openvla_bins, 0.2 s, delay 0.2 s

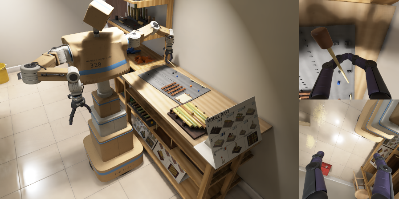R -436 109 1292, -6 79 61, 60 -45 66, 126, tips 0 -74 146, 0 74 147. L 195 -375 2064, 3 82 57, 79 -37 49, 0, tips 0 2 143, 0 -6 144. Base. Camera 1010, 1 -80 -60

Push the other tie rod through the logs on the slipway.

129 128 128 128 128 128 255 128 128 128 128 128 128 129 138 136 129 128 128 0 128 128 128 128 129 127 128 128 128
